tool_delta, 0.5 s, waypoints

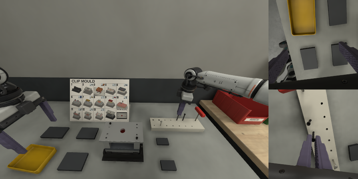R 290 420 417, 0 100 0, -40 0 -92, 9. L -397 347 230, 0 100 0, 3 0 100, 128. Base. Camera 526, 0 51 86, 100 0 0

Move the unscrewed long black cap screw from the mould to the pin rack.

R500500515500500500515 L500500500 B500500500
